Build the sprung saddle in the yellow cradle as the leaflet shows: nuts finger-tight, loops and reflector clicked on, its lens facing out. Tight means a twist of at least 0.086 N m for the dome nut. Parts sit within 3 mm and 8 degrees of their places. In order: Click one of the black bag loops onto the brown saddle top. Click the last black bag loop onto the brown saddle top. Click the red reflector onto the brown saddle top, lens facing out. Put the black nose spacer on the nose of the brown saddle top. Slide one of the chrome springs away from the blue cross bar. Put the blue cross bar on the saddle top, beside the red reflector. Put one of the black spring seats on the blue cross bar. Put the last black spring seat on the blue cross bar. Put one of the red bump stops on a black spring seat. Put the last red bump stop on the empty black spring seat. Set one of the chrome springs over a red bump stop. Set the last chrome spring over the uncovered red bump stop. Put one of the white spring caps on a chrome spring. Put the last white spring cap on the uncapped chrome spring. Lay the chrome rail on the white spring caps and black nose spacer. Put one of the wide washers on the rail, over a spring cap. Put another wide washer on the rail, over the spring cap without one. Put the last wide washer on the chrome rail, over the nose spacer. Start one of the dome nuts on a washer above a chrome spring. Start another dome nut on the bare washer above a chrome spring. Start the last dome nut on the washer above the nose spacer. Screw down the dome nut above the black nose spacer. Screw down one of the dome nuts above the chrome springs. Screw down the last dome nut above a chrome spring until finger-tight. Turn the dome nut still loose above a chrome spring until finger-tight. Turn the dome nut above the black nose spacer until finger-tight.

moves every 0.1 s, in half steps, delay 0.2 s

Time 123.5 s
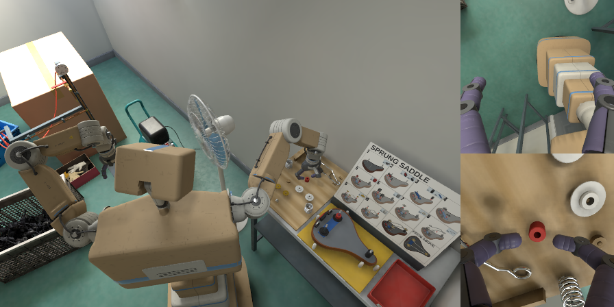C550 R575795448500600500402500481035t500474630i500525631e537688428 L366736423500600500599500513126t500575646i500426647e325662389

R498502496
hold
hold
R498496498t500507500i500495500
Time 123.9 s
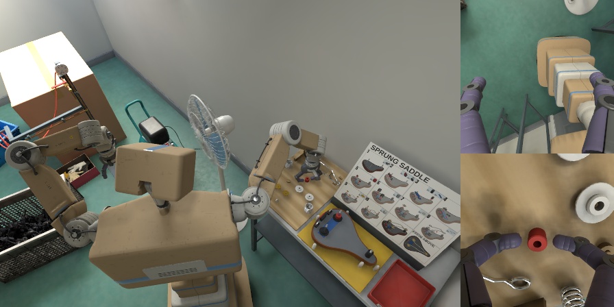C550 R575799448500600500402500481035t500474630i500525631e537692429 L366736423500600500599500513126t500575646i500426647e325662389

hold
Rt500506500i500495500
Ri500495500
Ri500495500
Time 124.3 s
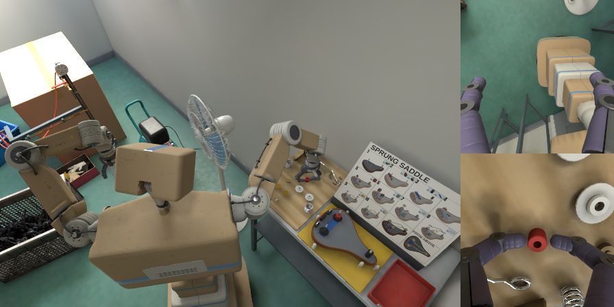C550 R576799448500600500402499481025t500480630i500522631e537692429 L366736423500600500599500513126t500575646i500426647e325662389

Rt500501500i500495500
Rt500503500i500495500
Rt500499499i500499499
Rt500501498i500496497
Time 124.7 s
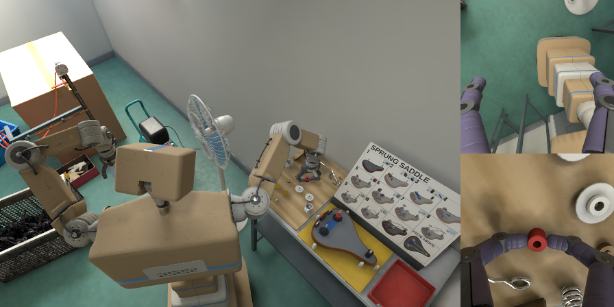C550 R575799448499600500402499481018t500482630i500517631e537692429 L366736423500600500599500513126t500575646i500426647e325662389

Rt500503498i500493496
Rt500504498
R498492498t500505499
R498486498t500505498i500494498
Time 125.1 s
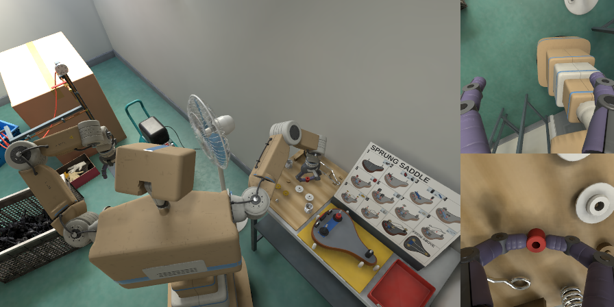C550 R575799448500600500402499481016t500482629i500515630e537692429 L366736423500600500599500513126t500575646i500426647e325662389

R498484498
R498486498
R498490498i500493497
hold
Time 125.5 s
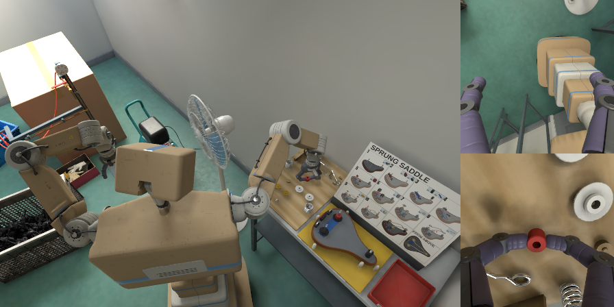C550 R575797448500600500402500481016t500483629i500515630e537690429 L366736423500600500599500513126t500575646i500426647e325662389

hold
R500476494
R499456486500498498500
R499446462500492498500
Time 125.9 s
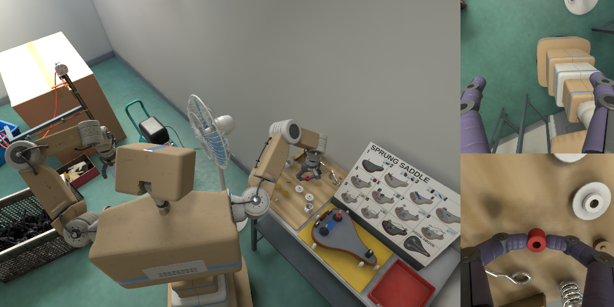C550 R575796448499600500402499481016t500483629i500515630e536690429 L366736423500600500599500513126t500575646i500426647e325662389

R502442436500486500500
R504444410500482502500
R504448389500478502500
R504450381498476500500
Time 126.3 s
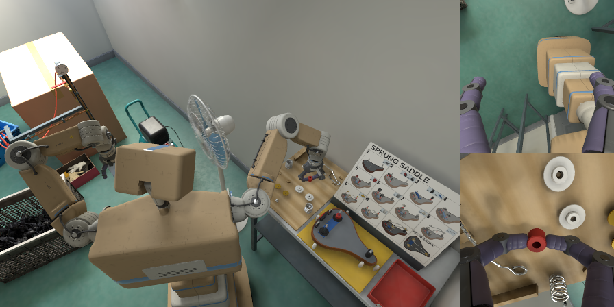C550 R576787441500600500403501476016t500483629i500515630e533681428 L366737423500600500599500513126t500575646i500426647e325662389

R504452381498476500500
R504452383498476500500
R504450379498476502500e524470470
R504450379498476502500e530470466
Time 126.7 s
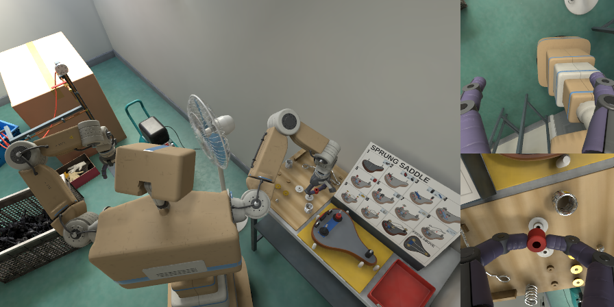C550 R577775414501600501409501458016t500483629i500515630e533673424 L366736423500600500599500513126t500575646i500426647e325662389

R504452381498476500500e534474464
R504454387498478500500
R503462400498480502500
R503488422498484500500
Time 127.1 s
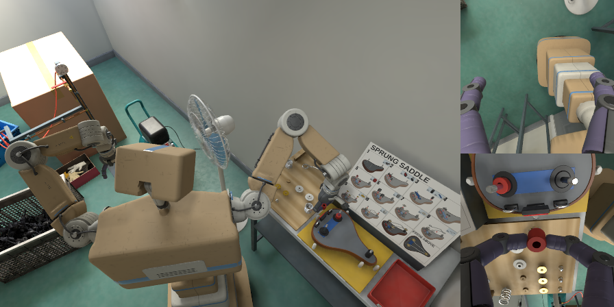C550 R578766393501600501417501445016t500483629i500515630e539667417 L366736423500600500599500513126t500575646i500426647e325662389

R500514442498488500500
R500524468
R499522488
R498512496500500500500
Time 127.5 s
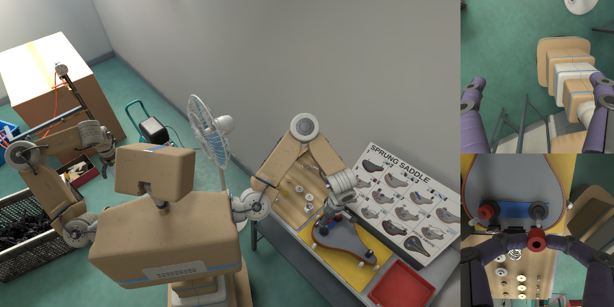C550 R579765375500600500424500435016t500483629i500515630e547666410 L366736423500600500599500513126t500575646i500426647e325662389

hold
hold
hold
R500496498
R500498500
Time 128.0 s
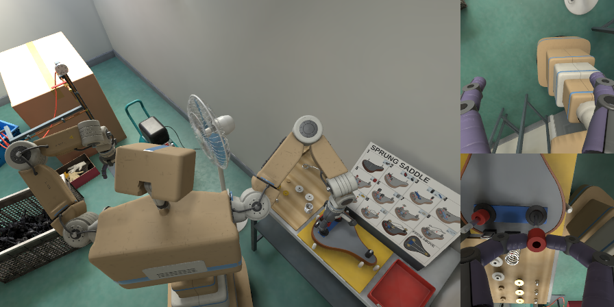C550 R579767374500600500424500435016t500483629i500515630e550668410 L366736423500600500599500513126t500575646i500426647e325662389

R500502498
R500506498
R498506498
R498508498
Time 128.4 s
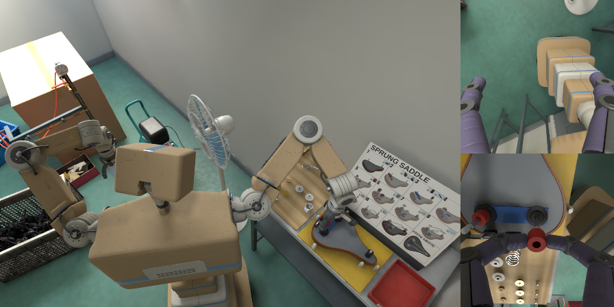C550 R579768374500600500424500435016t500483629i500515630e550669410 L366736423500600500599500513126t500575646i500426647e325662389

R498522496
R498540496
R500550498
R500552498
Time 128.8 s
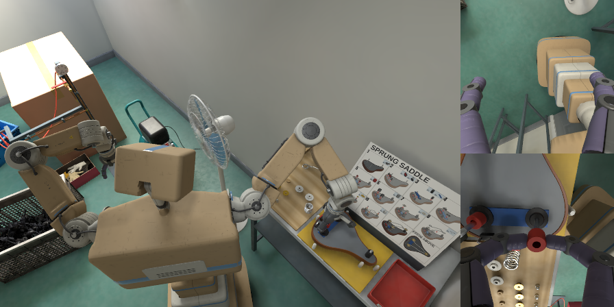C550 R579771374500600500424500435016t500483629i500515630e552671410 L366736423500600500599500513126t500575646i500426647e325662389

R498540498
R498522498
R498508498
hold
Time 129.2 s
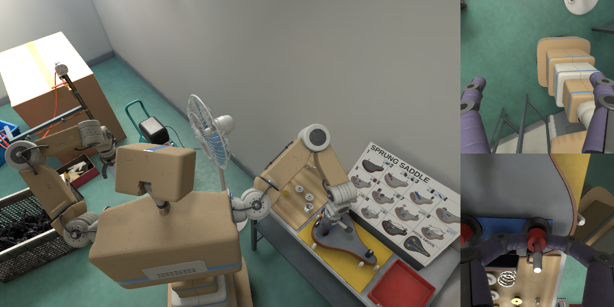C550 R579782374499600500424500435016t500483629i500515630e556677409 L366736423500600500599500513126t500575646i500426647e325662389

hold
hold
Rt500502499i500496498
Rt500501500i500499500
Rt500498500i500502500
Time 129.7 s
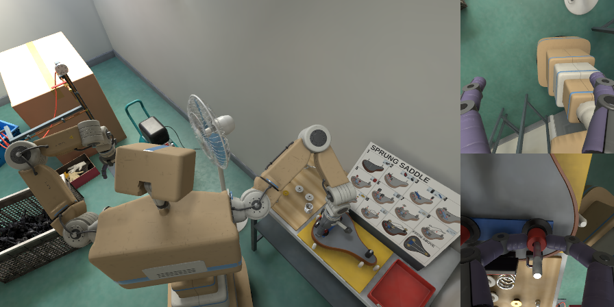C550 R579783375500600500424500435016t500483629i500515630e557678409 L366736423500600500599500513126t500575646i500426647e325662389

Rt500496500i500504500
Rt500492500i500509500
Ri500508500
Rt500497500i500505500
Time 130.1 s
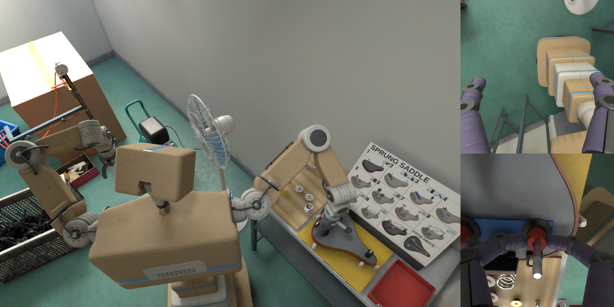C550 R579783375500600500424500435020t500481630i500517631e557678409 L366736423500600500599500513126t500575646i500426647e325662389

hold
hold
hold
R498486498
R498468500
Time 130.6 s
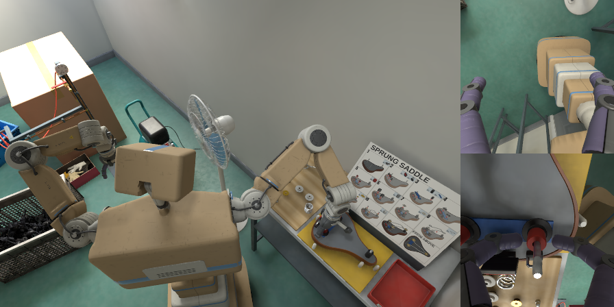C550 R579783375500600500424500435033t500475630i500524631e557678409 L366736423500600500599500513126t500575646i500426647e325662389

R491460519t500493501i500507500
R483462547
R475474580
R467490605t500498500
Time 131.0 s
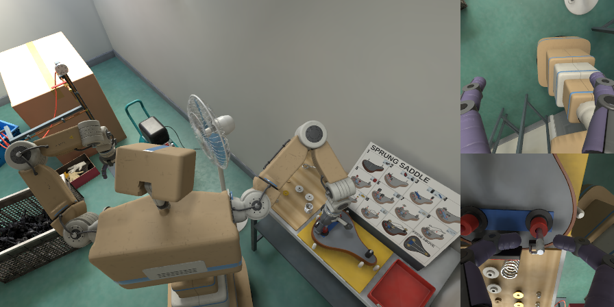C550 R578778378500600500424500435039t500472630i500527631e554675411 L366736423500600500599500513126t500575646i500426647e325662389

R467504609
R471514598e438502536
R479526568
R487542537
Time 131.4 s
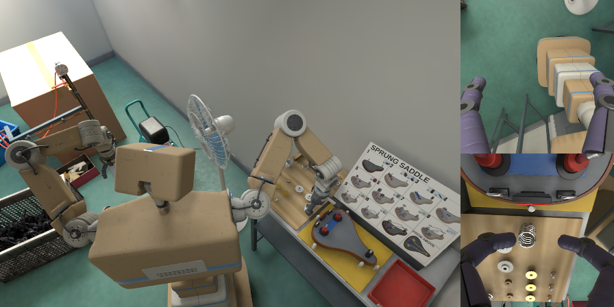C550 R572777399500600499424500435047t500468631i500531631e538672421 L366737423500600500599500513126t500575646i500426647e325662389

R495546514
R498536502
R498518498
R498506498
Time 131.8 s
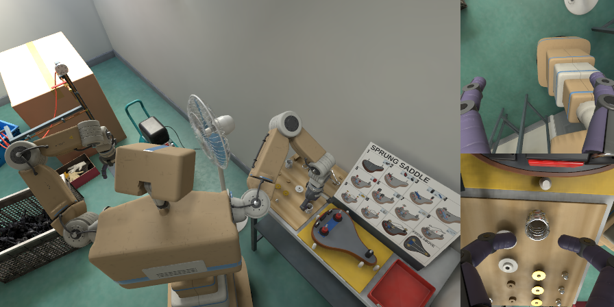C550 R570786407500600500424499435047t500468631i500531631e535677425 L366736423500600500599500513126t500575646i500426647e325662389

hold
hold
hold
R500512496
R500526496
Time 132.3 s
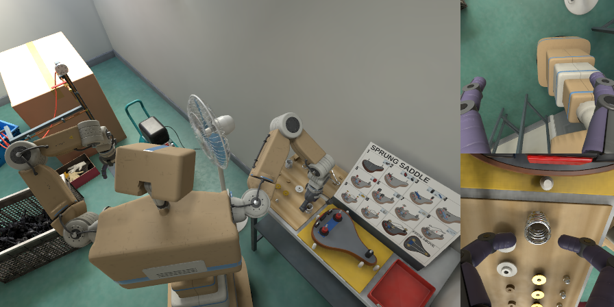C550 R570788407500600500424500435047t500468631i500531631e536679426 L366736423500600500599500513126t500575646i500426647e325662389

R500530496
R498524498
R498512498
hold
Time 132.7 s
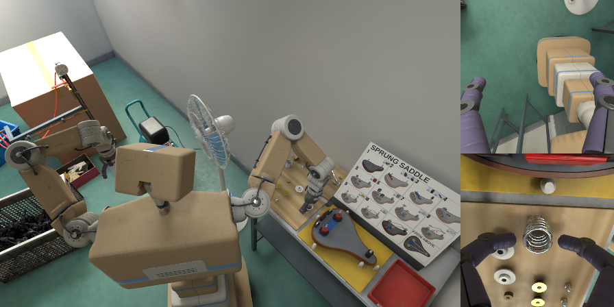C550 R570792407500600500424500435047t500468631i500531631e538683426 L366736423500600500599500513126t500575646i500426647e325662389

hold
Rt500504500i500495500
hold
Ri500495500
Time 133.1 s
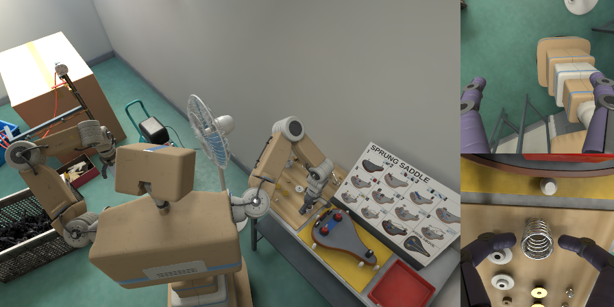C550 R570794407500600500424500435047t500468631i500531631e538684426 L366736423500600500599500513126t500575646i500426647e325662389

Rt500506500i500495500
Ri500495500
Ri500495500
Rt500499499i500498499
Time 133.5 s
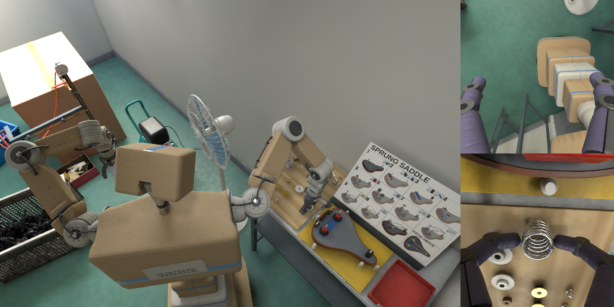C550 R570794407500600500424500435034t500474631i500525631e538684426 L366736423500600500599500513126t500575646i500426647e325662389

Rt500500498i500497498
hold
Rt500502499i500496499
Ri500497499
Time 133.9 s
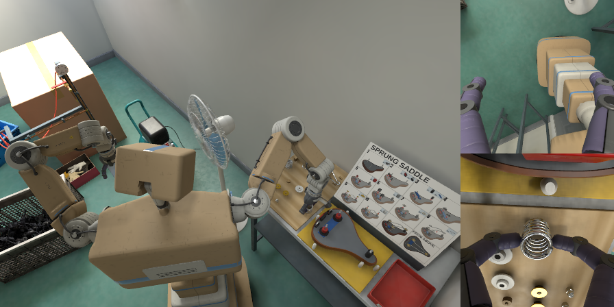C550 R570794407500600500424500435033t500474630i500524630e538684426 L366736423500600500599500513126t500575646i500426647e325662389

hold
Rt500503500
Ri500497499
R498494498
R498492498
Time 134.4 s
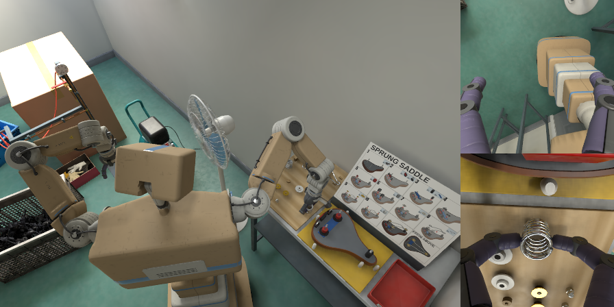C550 R570794407500600500424500435032t500474630i500523630e538684426 L366736423500600500599500513126t500575646i500426647e325662389

R498490498
R500486498
R498484498
R498488498
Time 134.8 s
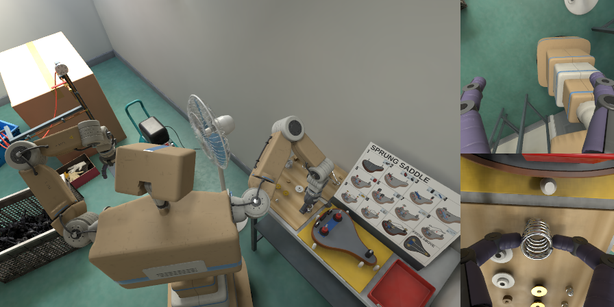C550 R570793407500600500424500435032t500475630i500523631e538684426 L366736423500600500599500513126t500575646i500426647e325662389

hold
hold
R500478498
R500460496
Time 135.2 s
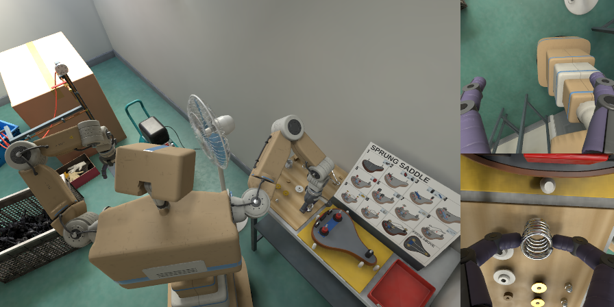C550 R570792407500600500424500435032t500475630i500523631e538683426 L366736423500600500599500513126t500575646i500426647e325662389

R505446492
R517436487
R536428473
R554424462e523454462
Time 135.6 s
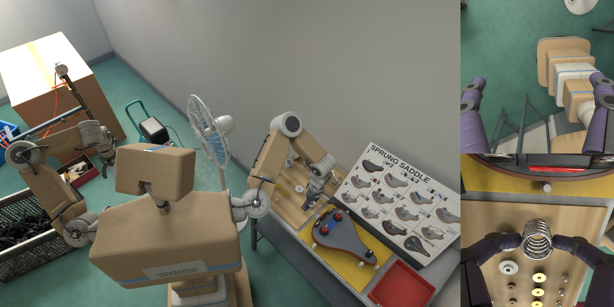C550 R571783406500600500424500435032t500475630i500523631e536678425 L366736423500600500599500513126t500575646i500426647e325662389

R567420453
R571422451
R565428453
R557438460
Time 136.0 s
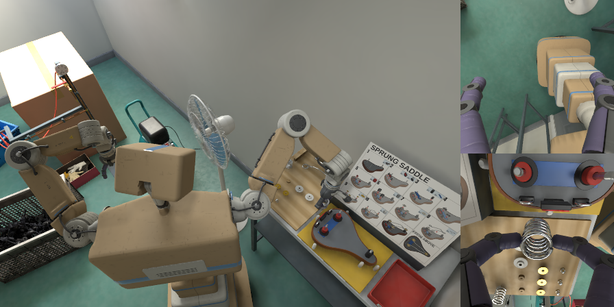C550 R583767398500600500424500435032t500475630i500523631e540668417 L366736423500600500599500513126t500575646i500426647e325662389

R546468469
R534498476
R519516485
R506516494
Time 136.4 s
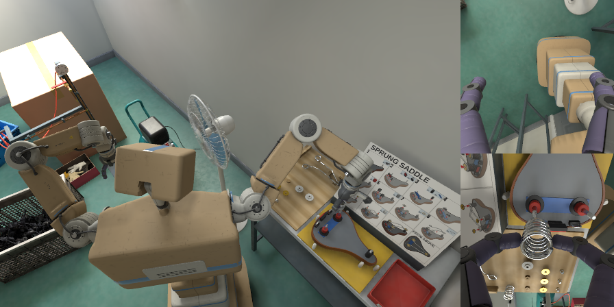C550 R595758391499600500424500435032t500475630i500523631e547664408 L366736423500600500599500513126t500575646i500426647e325662389

R498508498
hold
hold
hold
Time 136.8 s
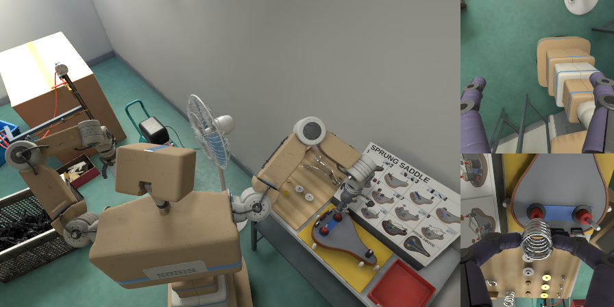C550 R597762389500600500424500435032t500475630i500523631e550666407 L366736423500600500599500513126t500575646i500426647e325662389

hold
R498498500
R498502500
R498508498
R498510498
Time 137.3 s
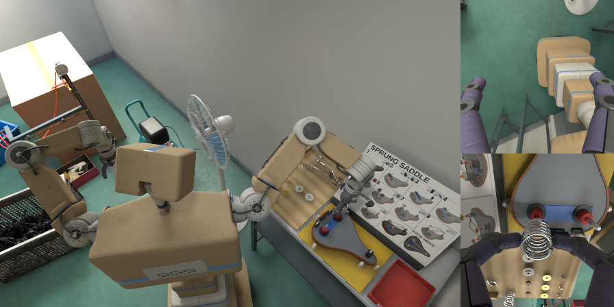C550 R597762390500600500424500435032t500475630i500523631e550666407 L366736423500600500599500513126t500575646i500426647e325662389

R498510498
R500518496
R500528496
R498540498
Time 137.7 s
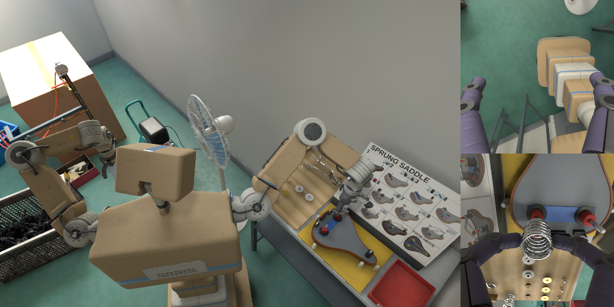C550 R597765390500600500424500435032t500475630i500523631e551668408 L366736423500600500599500513126t500575646i500426647e325662389

R498544498
R498542498
R498536498
R498524496
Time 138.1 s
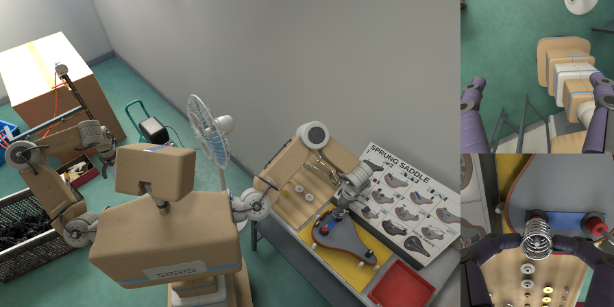C550 R597773390500600500424500435032t500475630i500523631e554673408 L366736423500600500599500513126t500575646i500426647e325662389

R498514496
hold
hold
hold
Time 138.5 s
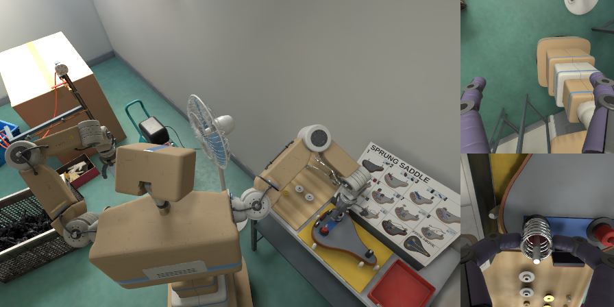C550 R597780390500600500424500435032t500475630i500523631e556677408 L366736423500600500599500513126t500575646i500426647e325662389

Rt500501499i500498499
Rt500499500i500499500
Rt500498500i500502500
Rt500496501i500505500
Rt500494500i500507500
Rt500496500
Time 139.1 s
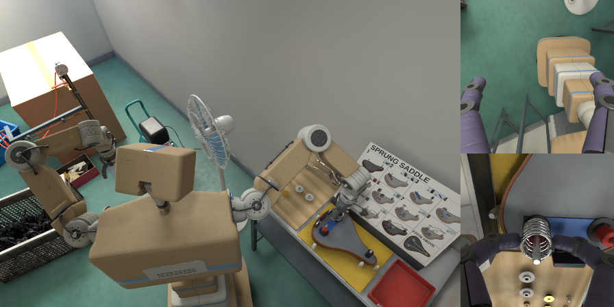C550 R597780390500600500424500435033t500474630i500524631e556677409 L366736423500600500599500513126t500575646i500426647e325662389

hold
hold
R498488498
R498470500
